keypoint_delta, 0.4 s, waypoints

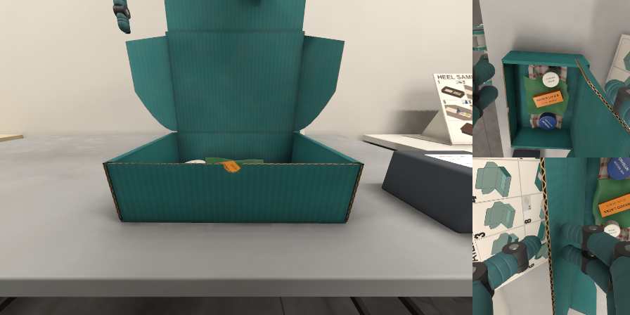R 36 -203 376, 1 96 28, -1 28 -96, 17, tips 0 -18 145, 12 16 146, -12 16 146. L -199 -136 282, 0 100 0, 0 0 100, 100, tips 0 59 146, 12 -58 147, -12 -58 146. Base. Head 0 19. Camera 151, 0 33 95, 100 0 0

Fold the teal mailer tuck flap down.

R500500500500503490500497510t500506500i500494500m500494500 L500500500500500505500500496t500500500i500500500m500499501 B500500500 E501500
